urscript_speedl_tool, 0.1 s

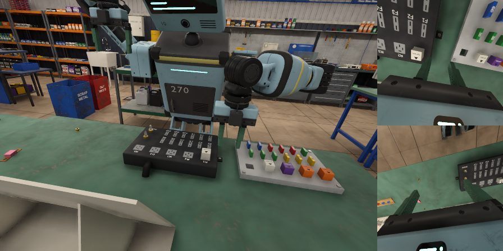R -271 36 673, 0 100 0, 99 0 -17, 110. L 137 264 432, 0 100 0, 99 0 -17, 42. Base. Camera 371, 2 44 90, 100 -6 0

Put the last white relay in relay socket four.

speedl(in_tool([0.000, 0.000, 0.000, 0.00, 0.00, 0.00]), a=5) # right
rq_move(0) # right
speedl(in_tool([0.023, 0.189, -0.002, 0.00, 0.00, 0.00]), a=5) # left
rq_move(158) # left
set_base([0.000, 0.000, 0.00])
